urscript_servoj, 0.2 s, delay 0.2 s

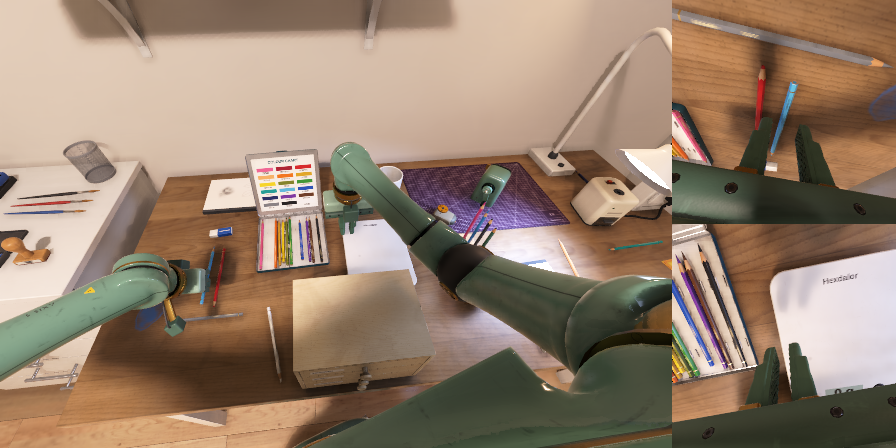R joints 42 15 -25 78 75 -133 84, 531 -221 82, 0 0 -100, -24 -97 0, 12. L joints 64 36 -90 90 57 -63 -111, 542 157 41, 43 -13 -89, 29 96 0, 26. Torso joints 344. Base. Head -22 50. Camera 135 -29 625, 59 -24 -77, -38 -93 0
servoj([0.7327, 0.2551, -0.4282, 1.3568, 1.3131, -2.3236, 1.4616]) # right
rq_move(226) # right
servoj([1.1199, 0.6266, -1.5661, 1.5768, 1.0032, -1.0981, -1.9311]) # left
rq_move(194) # left
set_torso([0.344])
set_base([0.000, 0.000, 0.0000])
set_head([-0.3875, 0.8731])

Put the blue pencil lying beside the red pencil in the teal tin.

servoj([1.0834, 0.6010, -1.5745, 1.5087, 0.9559, -1.0335, -1.9550]) # left
set_base([0.000, 0.000, 0.0001])
